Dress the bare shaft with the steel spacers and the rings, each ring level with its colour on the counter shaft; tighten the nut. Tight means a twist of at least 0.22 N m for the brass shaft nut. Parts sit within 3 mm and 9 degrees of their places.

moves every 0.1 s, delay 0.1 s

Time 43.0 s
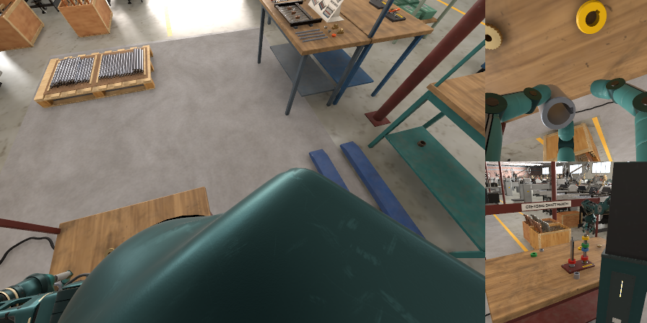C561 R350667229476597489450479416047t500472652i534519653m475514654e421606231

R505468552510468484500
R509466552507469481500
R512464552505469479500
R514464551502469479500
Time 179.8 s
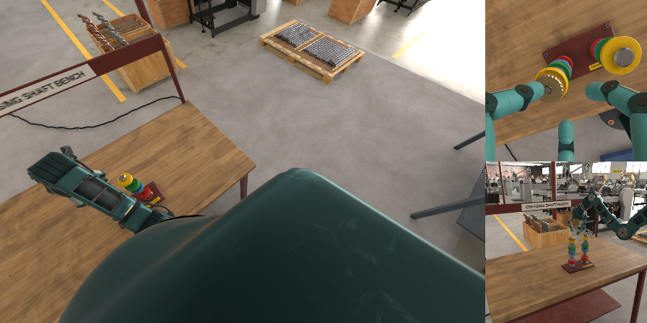C561 R373637301486599508596515478056t500461652i530518652m470518653e442623268

R552488506503499510500t500483500i515509500m485509500
R551493504504500510500t500491500
R545496503504500510500t500498500
R533498501503499507500
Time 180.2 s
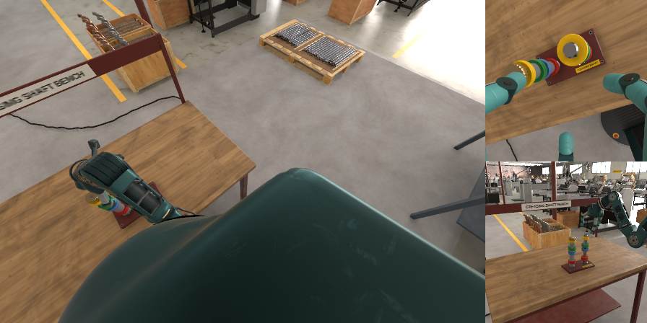C561 R393632304470594513593532480093t500443653i547527652m453527653e458632266

R521499500502500504500
R510500501
R503501501500500500500
hold
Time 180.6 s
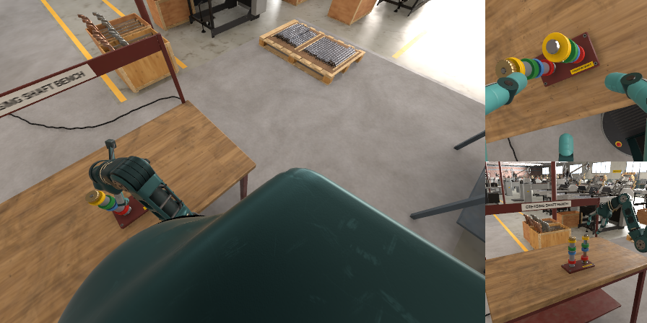C561 R401631304464592516590538481093t500445653i548527652m452527653e467637263

hold
hold
hold
hold
R499501499
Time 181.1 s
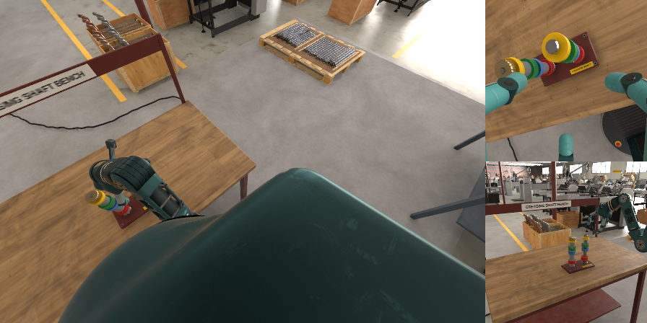C561 R401631304464592516590538481093t500445653i548527652m452527653e467636263

hold
hold
hold
hold
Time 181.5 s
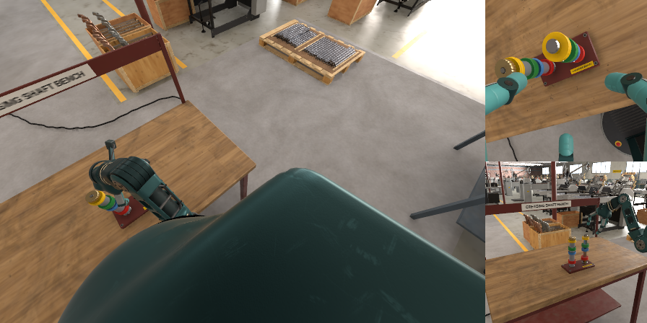C561 R401631304464592516590538481093t500445653i548527652m452527653e468637263

hold
hold
hold
hold
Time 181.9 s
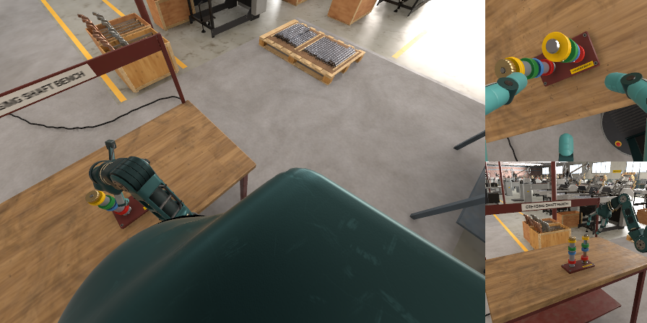C561 R401631304464592516590538481093t500445653i548527652m452527653e467637263

hold
hold
hold
hold
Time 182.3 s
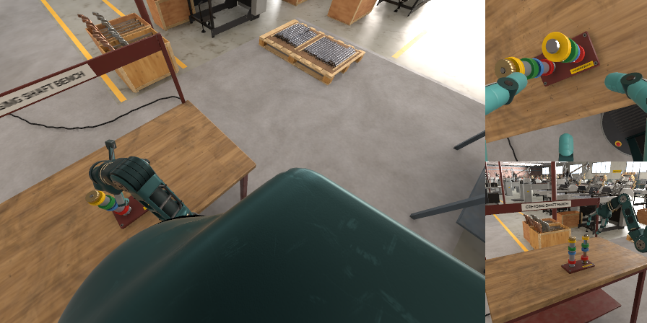C561 R401631304464592516590538481093t500445653i548527652m452527653e467637263

done
